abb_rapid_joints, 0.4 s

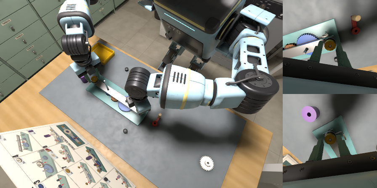R joints 135 24 -105 77 -75 85 -34, 598 -144 88, 0 0 -100, -99 10 0, 35. L joints 136 26 -103 88 -76 84 38, 556 122 88, 0 0 -100, 37 93 0, 35. Torso joints 362. Base. Camera 713 291 676, -32 -32 -89, -70 72 0
T_ROB_R: MoveAbsJ [135.3,23.9,-105.1,76.6,-74.7,84.7,-33.8], vmax, fine, tool0;
T_ROB_R: g_MoveTo 35.2;
T_ROB_L: MoveAbsJ [135.5,26.0,-103.0,87.7,-76.0,84.4,37.8], vmax, fine, tool0;
T_ROB_L: g_MoveTo 35.3;
Set_torso [361.8];
Set_base [0.0,0.0,0.0];

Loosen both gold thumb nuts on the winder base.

T_ROB_R: MoveAbsJ [138.5,23.1,-110.3,76.7,-70.7,81.8,20.8], vmax, fine, tool0;
T_ROB_L: MoveAbsJ [133.5,26.4,-99.8,87.7,-78.1,86.7,-17.1], vmax, fine, tool0;
Set_torso [360.7];
